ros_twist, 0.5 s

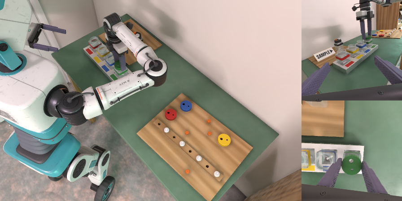R 447 -163 100, 0 -1 -100, -51 -86 1, 56. L 444 202 118, 33 -92 -21, -94 -33 0, 128. Base. Camera -199 -640 996, 48 23 -84, 43 -90 0

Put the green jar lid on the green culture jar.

right_twist: {linear: {x: 0.000, y: 0.001, z: -0.001}, angular: {x: 0.00, y: -0.01, z: -0.31}}
right_gripper: {position: 0.054}
left_twist: {linear: {x: 0.000, y: 0.000, z: 0.000}, angular: {x: 0.00, y: 0.00, z: 0.00}}
left_gripper: {position: 0.128}
cmd_vel: {linear: {x: 0.000, y: 0.000}, angular: {z: 0.000}}
